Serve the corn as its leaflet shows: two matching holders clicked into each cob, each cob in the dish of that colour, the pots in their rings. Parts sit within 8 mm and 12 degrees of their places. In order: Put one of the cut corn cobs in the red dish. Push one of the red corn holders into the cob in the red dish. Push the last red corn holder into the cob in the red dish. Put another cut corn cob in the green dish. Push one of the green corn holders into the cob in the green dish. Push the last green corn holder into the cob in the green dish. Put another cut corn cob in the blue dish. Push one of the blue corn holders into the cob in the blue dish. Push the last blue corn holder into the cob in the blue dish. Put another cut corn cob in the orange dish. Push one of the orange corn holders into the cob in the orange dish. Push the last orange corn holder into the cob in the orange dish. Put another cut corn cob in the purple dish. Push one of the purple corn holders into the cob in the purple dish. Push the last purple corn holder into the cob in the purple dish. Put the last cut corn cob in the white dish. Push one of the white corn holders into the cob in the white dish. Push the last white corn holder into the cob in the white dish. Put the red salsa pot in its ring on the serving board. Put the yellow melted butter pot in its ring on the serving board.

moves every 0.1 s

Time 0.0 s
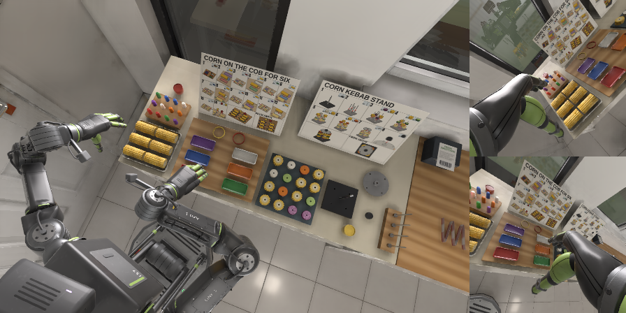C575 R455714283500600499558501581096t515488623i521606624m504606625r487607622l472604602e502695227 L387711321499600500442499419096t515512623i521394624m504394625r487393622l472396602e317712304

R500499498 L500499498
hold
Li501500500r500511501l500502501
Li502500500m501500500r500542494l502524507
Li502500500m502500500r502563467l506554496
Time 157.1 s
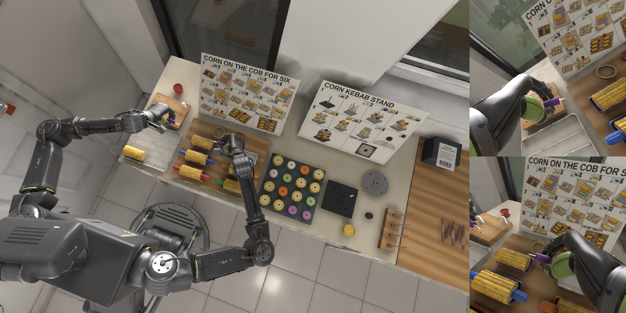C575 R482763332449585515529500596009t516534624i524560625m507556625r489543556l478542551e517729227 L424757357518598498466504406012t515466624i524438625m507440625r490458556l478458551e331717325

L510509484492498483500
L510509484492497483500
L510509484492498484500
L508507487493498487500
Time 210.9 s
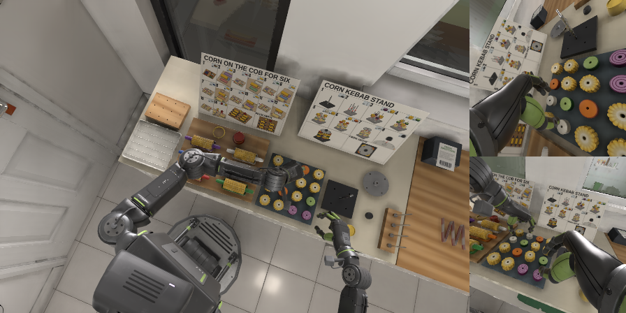C575 R578747249459586531534483593028t515525624i523568625m506568625r490540566l479539559e565708142 L556764298494598517406500466060t515491624i524416625m506416625r490460566l478461560e458722301

B498441477
B498441477
B498441477
B498443478
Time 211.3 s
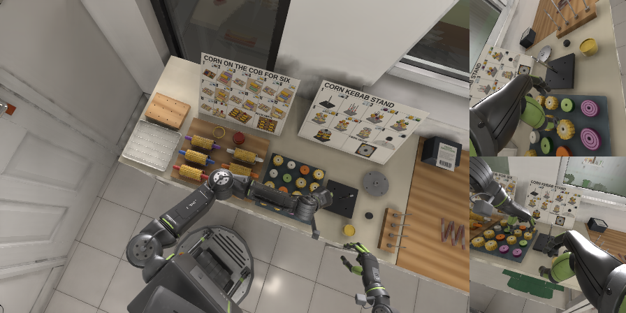C575 R598747225460585534539483590028t515525624i523568625m506568625r490540566l479539559e580708117 L578764276495598517404500471060t515491624i524416625m506416625r490460566l478461560e484722283

R497498501500500500500 B498445479
B498450480
B498455482
B498460484
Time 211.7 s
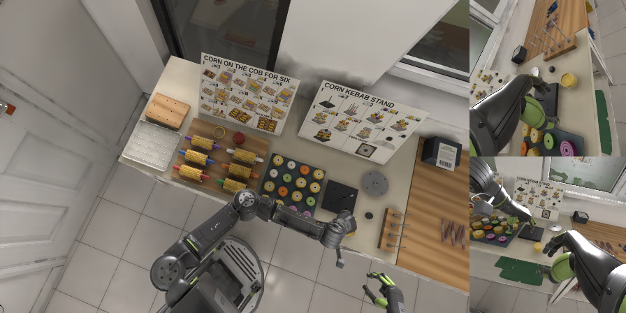C575 R617747199462585536545483587028t515525624i523568625m506568625r490540566l479539559e591708094 L601764250496598517402500478060t515491624i524416625m506416625r490460566l478461560e505722265

B499465487
B500473490
B500480492
L498499501 B500488495
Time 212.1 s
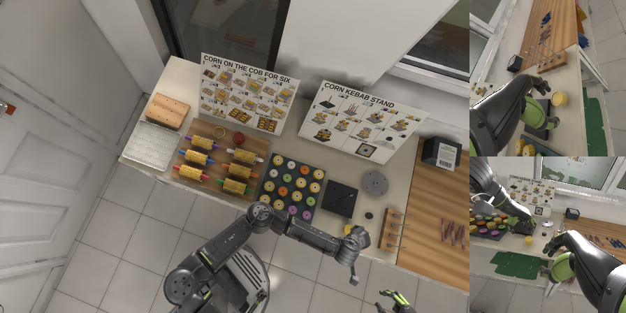C575 R625747187463585537548483586028t515525624i523568625m506568625r490540566l479539559e597708081 L610764239497598517402500480060t515491624i524416625m506416625r490460566l478461560e517722255

hold
R498498501
hold
hold
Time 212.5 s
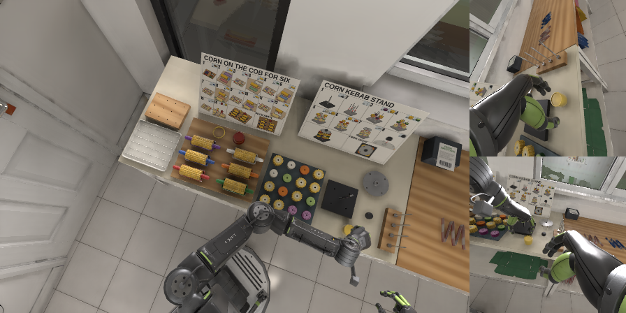C575 R625747187464585537548483586028t515525624i523568625m506568625r490540566l479539559e597708080 L611764239497598517402500481060t515491624i524416625m506416625r490460566l478461560e518722254

hold
hold
hold
hold
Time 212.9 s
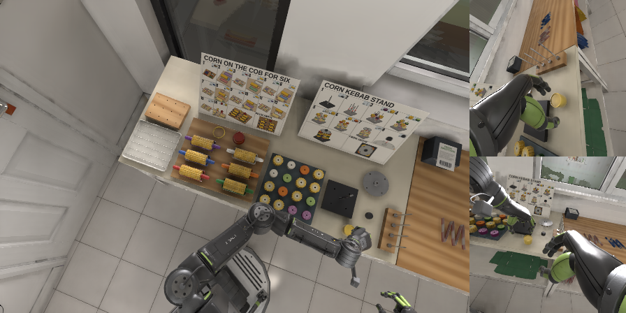C575 R626747186464585537548483586028t515525624i523568625m506568625r490540566l479539559e597708080 L611764238497598517402500481060t515491624i524416625m506416625r490460566l478461560e518722254

L499500501
L506505505
L512511510
L515513512e509497489
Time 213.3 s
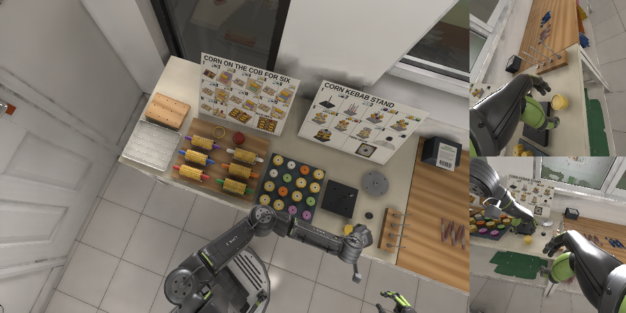C575 R625747186464585537548483586028t515525624i523568625m506568625r490540566l479539559e597708080 L615768241497598517402500481060t515491624i524416625m506416625r490460566l478461560e519722252

R499499500 L514515511500501500500e509493490
L509521508e507495492
L502528503e505503493
L499525500
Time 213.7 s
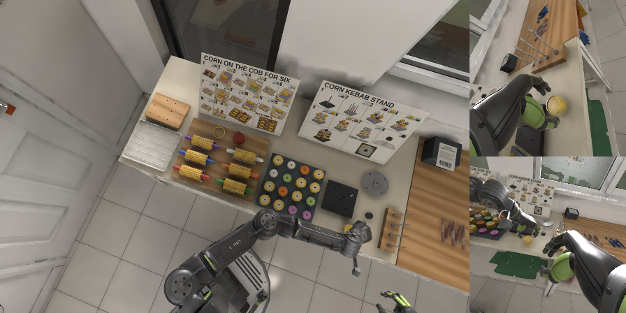C575 R626747186464585537548483586028t515525624i523568625m506568625r490540566l479539559e597708080 L618778244496598517402499481060t515491624i524416625m506416625r490460566l478461560e522721249

L498517500
L499509500
L498505500t500495500i499506500m500505500
L499502499
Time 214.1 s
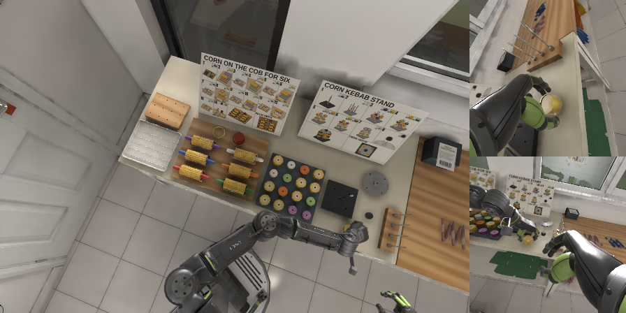C575 R625747186464585537548483586028t515525624i523568625m506568625r490540566l479539559e597708080 L618782244497598517402500481058t515490624i524417625m506417625r490460566l478461560e522724248

L499501500t500495500i500506500m500505500
Lt500496500i500505500m500505500
Lt500496500i500505500m500501500
Lt500496500i500504500m500499500
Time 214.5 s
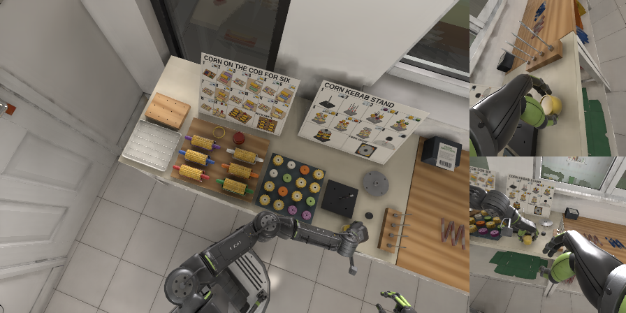C575 R626747186464585537548483586028t515525624i523568625m506568625r490540566l479539559e597708080 L618783244497598517402500481045t515483624i524425625m506422625r490460566l478461560e522724247

Lt500496500i500504500
Lt500496500i500504500
Lt500497500i500501500m500502500
L498497500t501490498i499504499m500506499r500500498l500499498
L498489500t501482496i499508498m500509498r500500497l501500497
L498480501t501481496i499510498m500509498l501499497
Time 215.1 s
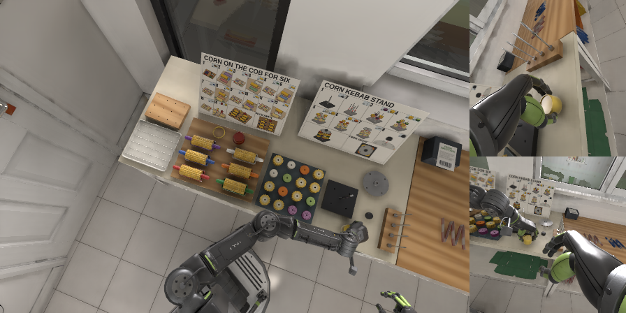C575 R626747186464585537548483586028t515525624i523568625m506568625r490540566l479539559e597708080 L618782244497598517402500481041t516480624i524427625m506423625r490460564l479461558e522724248

L496470502t501481496i499512498m500511498r500500497l501499497
L491464506500499500500r500500497
L482467515i499511498l500500498e488483523
L472474523500499500500t501480496r500500497l500500498
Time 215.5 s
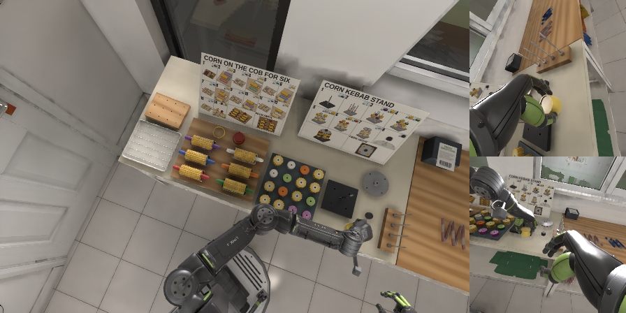C575 R626747186464585537548483586028t515525624i523568625m506568625r490540566l479539559e597708080 L616770246497598517402500481040t515480624i524428625m506424625r490460561l479460555e519718255

L464481530500498500500
L460484533499498500500r500499497l500499498
L458487534499498501500
L458487534500497501500e461493529
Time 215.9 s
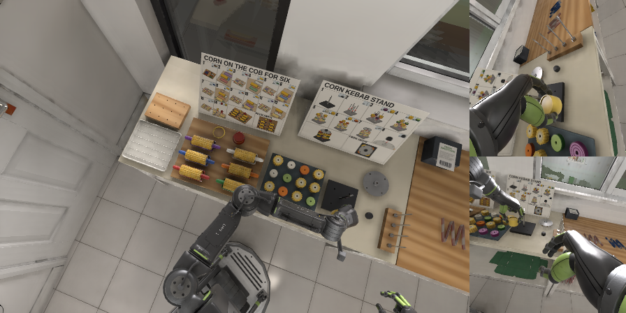C575 R625747187464585537548483586028t515525624i523568625m506568625r490540566l479539559e597709080 L600762258497599517402501478040t515480624i524428625m506424626r490459558l479459553e503716270

L458488534r500499499l500499498
L458489534500498501500
L458492534500498501500
L458495535500498500500t502480495r499499499
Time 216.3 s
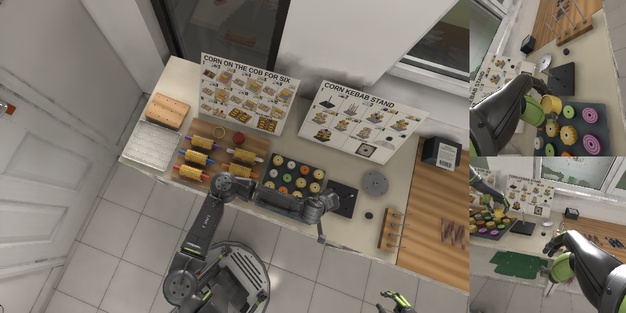C575 R625747186464585537548483586028t515525624i523568625m506568625r490540566l479539559e597708080 L580757274496598517403500475039t515480624i524428625m506424626r490458556l478458551e485713279

L457497535499497500500e456496514
L457498534e456494511
L458497534500498500500
L458498535500497500500
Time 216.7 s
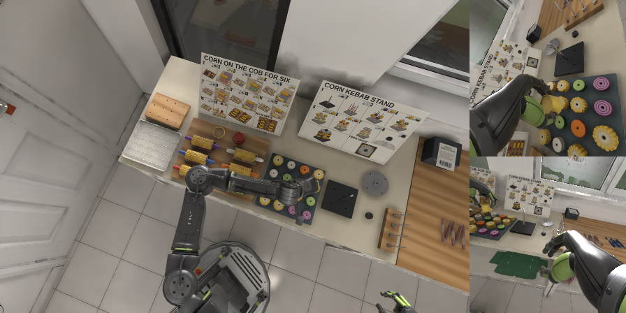C575 R625747186464585537548483586028t515525624i523568625m506568625r490540566l479539559e597709080 L561756288496599517404501471039t515480624i524428625m506423626r490457556l478458550e465712284

L457498535
L458498534500498501500
L457498534500498501500
L457498535500497500500
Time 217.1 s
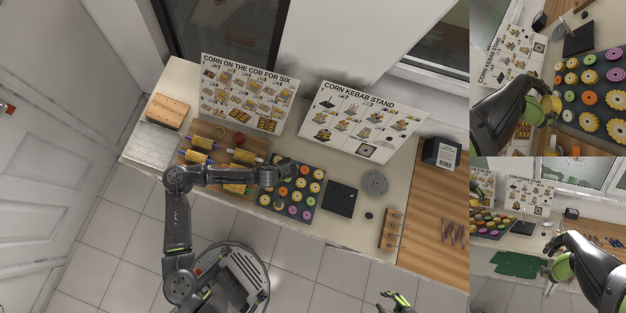C575 R625747186464585537548483586028t515525624i523568625m506568625r490540566l479539559e597709080 L542756302494598516405500468039t515480624i524428625m506423626r490457556l478458550e447711283

L458497535500497500500
L458498534500498501500e467492493
L458498534500498501500e469491492
L458498534500498500500
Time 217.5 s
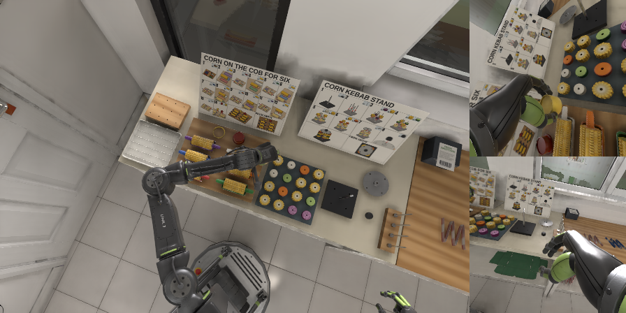C575 R625747187464585537548483586028t515525624i523568625m506568625r490540566l479539559e597708080 L524755317494598516406500465039t515480624i524428625m506423626r490457556l478458550e432708280

L458500533500498500500
L457502534500497500500
L458505533
L459507533500498500500
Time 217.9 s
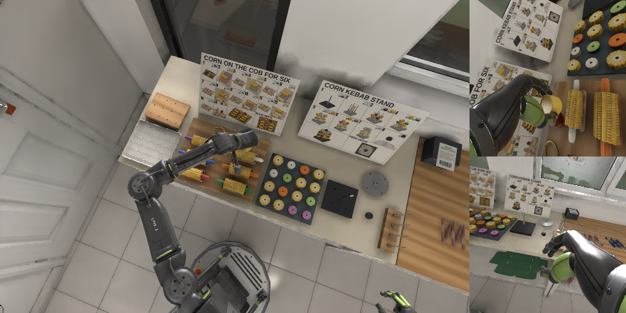C575 R625747187464585537548483586028t515525624i523568625m506568625r490540566l479539559e597708080 L507756329493599516408500462039t515480624i524428625m506423626r490457556l478458550e423706276

L459509533500497500500
L459510533
L459510532501498500500
L461509530501498501500
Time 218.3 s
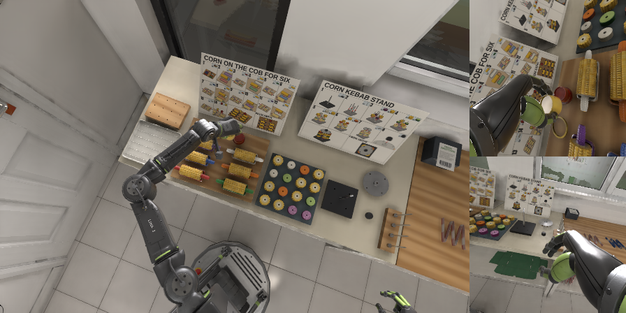C575 R625747187464585537548483586028t515525624i523568625m506568625r490540566l479539559e597709080 L487761345493599516409500458039t515480624i524428625m506423626r490457556l478458550e419706274

L468506525500498501500
L477504517
L487502510
L493501505501499500500
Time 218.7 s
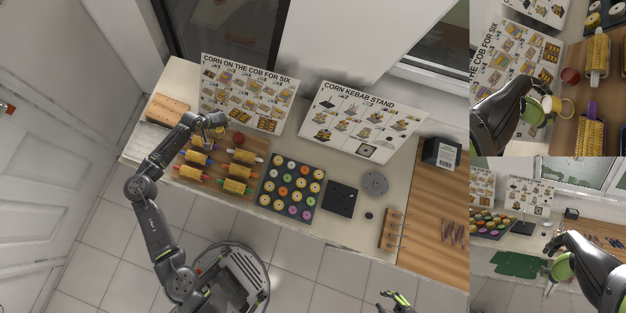C575 R625747187464585537548483586028t515525624i523568625m506568625r490540566l479539559e597708080 L476764354492599515410500457039t515480624i524428625m506423626r490457556l478458550e420707275

L497499501
L498498499
hold
hold
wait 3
